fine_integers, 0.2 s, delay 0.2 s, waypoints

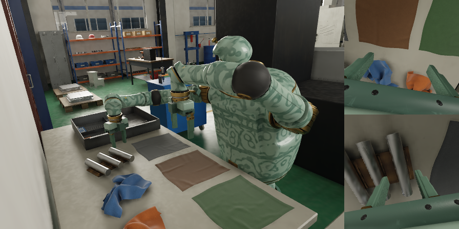R 582 -356 86, 0 -1 -100, -92 -40 0, 54. L 412 -1 236, 0 0 -100, 0 100 0, 110. Base. Camera 790 693 570, -42 -85 -32, -89 46 -7
58152,-35627,8607,26198,-17234,22,5422,41227,-56,23623,12,-31406,-10,11000,0,0,0

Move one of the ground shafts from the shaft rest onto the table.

58235,-35656,4485,26449,-17030,-154,5422,41207,-38,23641,13,-31411,-10,11000,0,0,0
